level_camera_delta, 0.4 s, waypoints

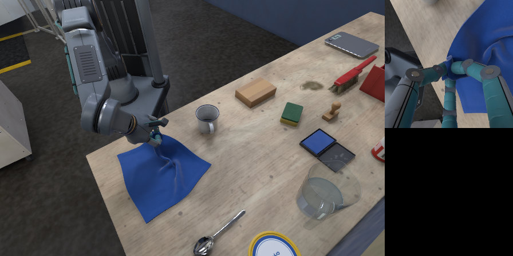R -159 555 450, 27 85 45, -43 52 -73, 5, tips 0 -8 146, 12 6 142, -7 7 146. Camera 662, -5 76 65, 100 6 0

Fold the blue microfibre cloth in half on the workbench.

R487501468522508485506t500521487i483491489m526482479
